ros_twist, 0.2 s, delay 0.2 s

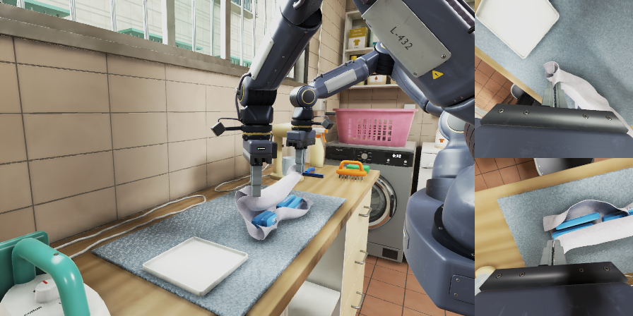R 480 -178 118, 0 0 -100, 14 99 0, 3. L 481 128 118, 0 -1 -100, 61 -79 0, 3. Base. Camera 187 697 305, 51 -84 -17, -86 -52 1

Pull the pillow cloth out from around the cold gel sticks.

right_twist: {linear: {x: 0.134, y: 0.002, z: 0.005}, angular: {x: 0.00, y: 0.00, z: 0.00}}
right_gripper: {position: 0.005}
left_twist: {linear: {x: 0.137, y: 0.005, z: 0.006}, angular: {x: 0.00, y: 0.00, z: 0.00}}
left_gripper: {position: 0.000}
cmd_vel: {linear: {x: 0.000, y: 0.000}, angular: {z: 0.00}}
